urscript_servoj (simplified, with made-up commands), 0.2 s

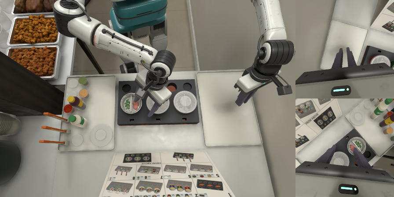R joints 108 10 -111 65 95 -91 115, 591 -141 147, 15 -31 -94, -90 -43 0, 75. L joints 106 18 -112 42 -75 77 -149, 694 239 168, 26 4 -97, 15 -99 0, 16. Torso joints 358. Camera 762 -165 807, -29 7 -96, 30 95 -2
right: servoj([1.8864, 0.1747, -1.9378, 1.1270, 1.6668, -1.5845, 2.0133])
right: rq_move(106)
left: servoj([1.8495, 0.3165, -1.9544, 0.7344, -1.3097, 1.3481, -2.6057])
left: rq_move(223)
set_torso([0.358])

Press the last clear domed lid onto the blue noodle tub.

right: servoj([1.8858, 0.2755, -1.9743, 1.1441, 1.6606, -1.5598, 1.9716])
left: servoj([1.8505, 0.3166, -1.9545, 0.7346, -1.3098, 1.3493, -2.6054])
